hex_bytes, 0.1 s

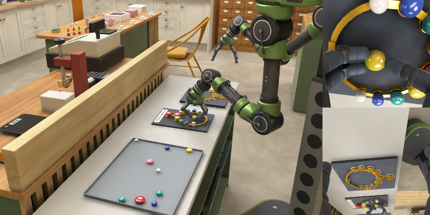R 391 616 2105, -8 97 -25, 95 0 -32, 126, tips 0 -75 146, 12 74 147, -12 74 147. L 165 766 1584, 0 100 0, -98 0 20, 20, tips 0 19 129, 12 -17 130, -12 -18 131. Base. Camera 1608, 0 41 91, 100 0 0

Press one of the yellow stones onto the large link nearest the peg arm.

8008008008008008000008008008008008008008008008007D57B58067F6801787F60800800800800800800800800800800800800
